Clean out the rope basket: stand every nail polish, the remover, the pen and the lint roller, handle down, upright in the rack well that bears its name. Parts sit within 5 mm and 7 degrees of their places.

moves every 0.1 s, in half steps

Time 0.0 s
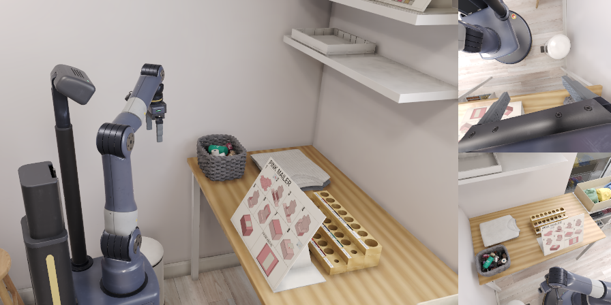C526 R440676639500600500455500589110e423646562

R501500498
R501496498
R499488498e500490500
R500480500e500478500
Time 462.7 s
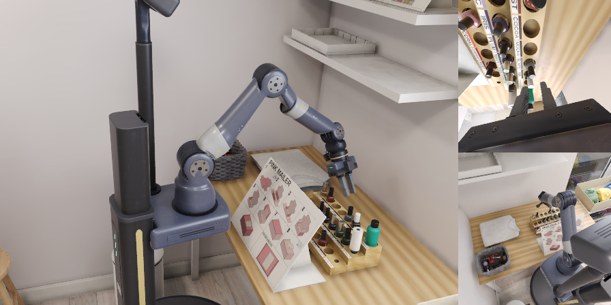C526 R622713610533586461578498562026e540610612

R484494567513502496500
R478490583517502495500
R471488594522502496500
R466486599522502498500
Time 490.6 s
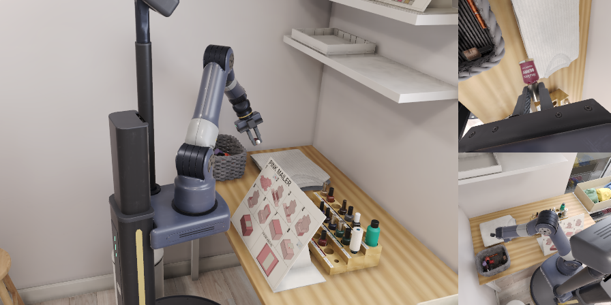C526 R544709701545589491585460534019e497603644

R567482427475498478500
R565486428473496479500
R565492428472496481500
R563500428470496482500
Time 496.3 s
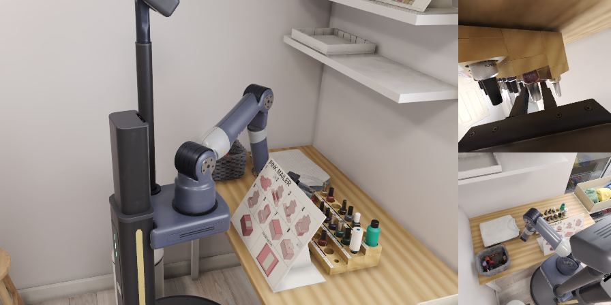C526 R596735643586518452549502587027e535642658

R485490506
R479484508
R476472511
R476462511
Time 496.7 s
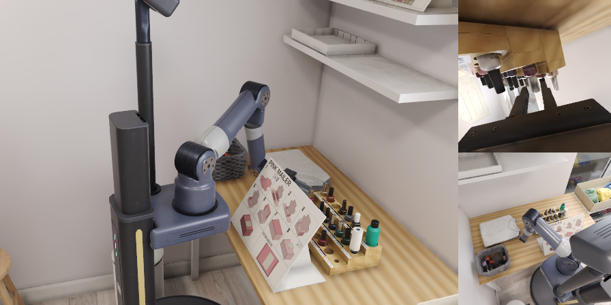C526 R593732645586518452549502587027e531638659

R480454510
R481452507
R487462504
R492478500
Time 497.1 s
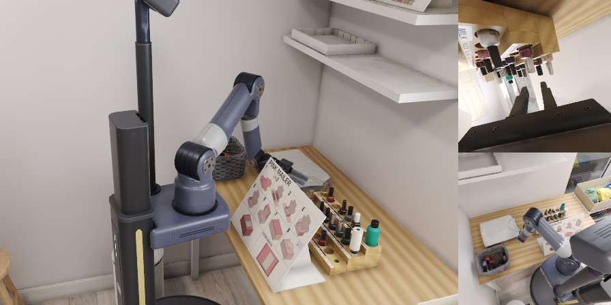C526 R588722647586518452549502587027e526630658

R496488501
hold
hold
hold
hold
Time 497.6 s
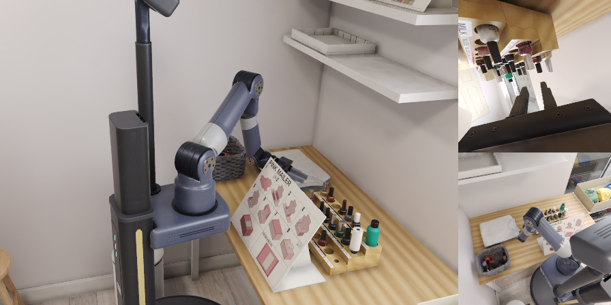C526 R588721648586518452549502587027e525629658

R498498499499502502500
R494496502495502505504
R492494509493502510500
R487492514488502518500
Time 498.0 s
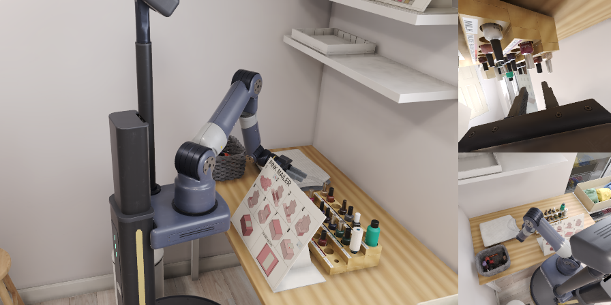C526 R587720649584521449550509586031e524628658

R483490519486502523500
R479488523484502525500
R477490523485500527500
R476490526487498529504
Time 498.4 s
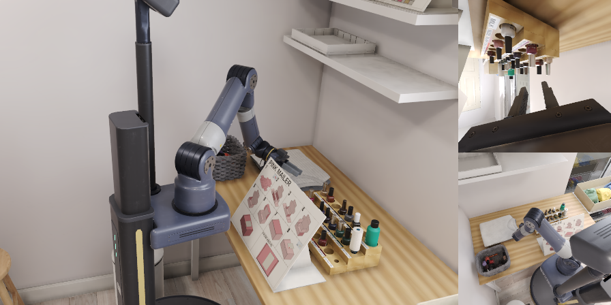C526 R582718655578531446546529584031e519623657

R475490528487496529500
R473490530488494530500
R471492531490494530500
R472492533490492532500
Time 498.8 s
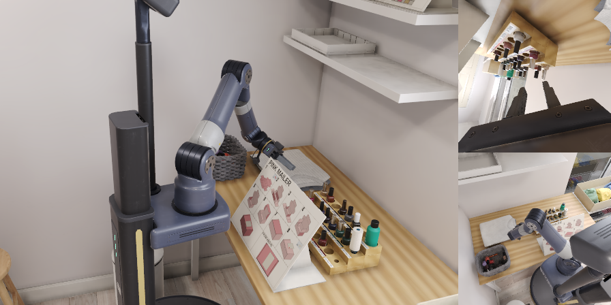C526 R576716662572543446534545582035e514619656

R470492533492488531500
R467490537492486531500
R465490539492486531500
R468490540494484531505
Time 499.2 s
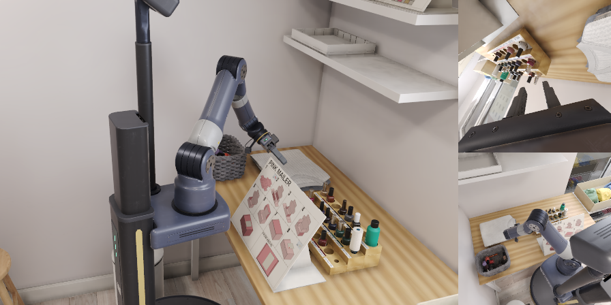C526 R569715671566557451513556582035e509614654

R466488541496482530500
R462486542496480530500
R462488542496478530500
R464490541498478528500
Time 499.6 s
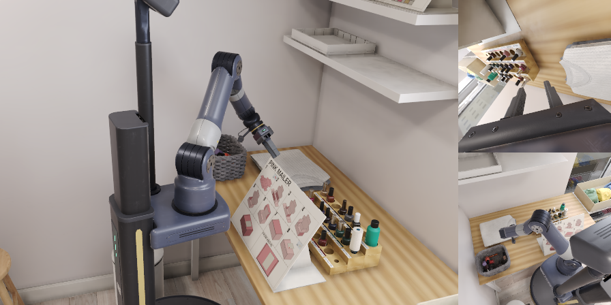C526 R561712681559569459486559580040e505610651

R464492541499478525500
R460492543499476525500
R460494543499474527500
R461496544499474527504
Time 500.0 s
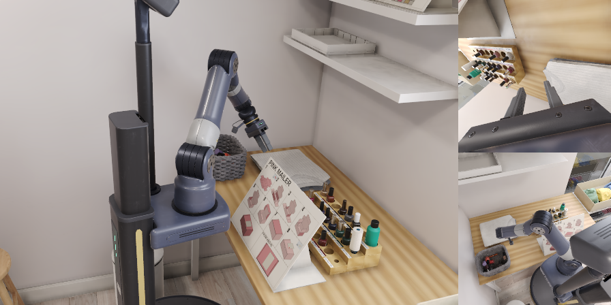C526 R552711691551580468460555574040e501608650

R459498545501472525500
R457500546500470523500
R457502546500470523497
R457506546502470522500
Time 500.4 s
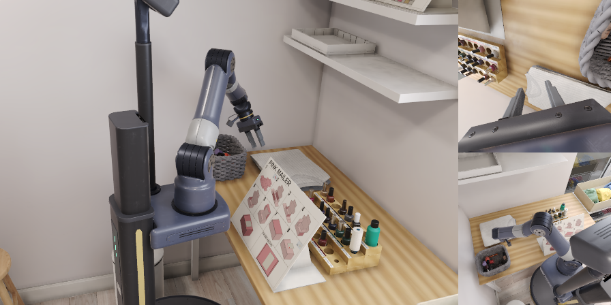C526 R542711701542588479436546562041e498607650

R457508547502470522500
R455510548502468520500
R455512548503468518500
R455514546503468518500
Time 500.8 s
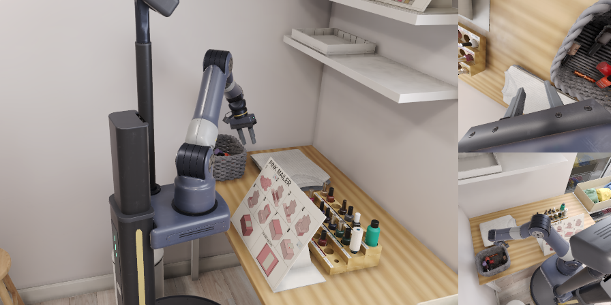C526 R533714712532594489417534544041e497609652

R455516546503468518500
R453518547505468517500
R453520547505468517500
R451520547505466517500
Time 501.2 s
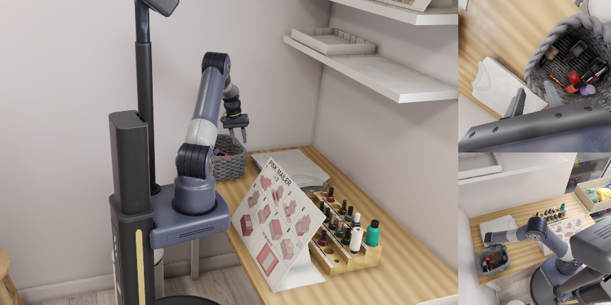C526 R522719723521598498405521523041e495612656

R451518547506466515500
R451518545508468514500
R451520545508468514500
R455522540508470512500
